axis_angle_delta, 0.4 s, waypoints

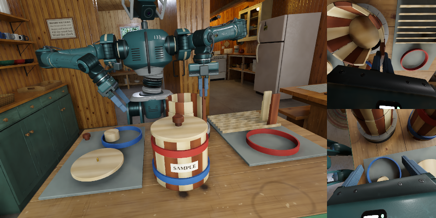R 442 -119 171, -1 55 -84, 100 1 0, 110. L 475 203 192, 0 0 -100, 22 98 1, 8. Base. Camera 1155 -17 372, -95 7 -32, 10 99 -8

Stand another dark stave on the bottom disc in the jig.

right position: 0.0 0.0 0.0
left position: -1.2 0.0 -1.4; rotation: -0.26 0.20 -0.94 0.2; gripper: 0.0
base: 0.0 0.0 0.0
